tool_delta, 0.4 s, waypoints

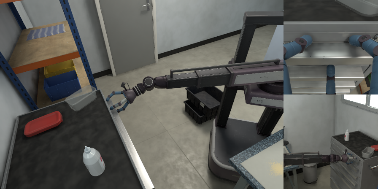R -231 623 694, -88 26 -39, -23 48 85, 73, tips 0 -45 147, 38 22 146, -38 22 146. Camera 695, -6 62 78, 100 10 0

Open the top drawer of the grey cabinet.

R500499501500500500497t500500500i496498500m504498500
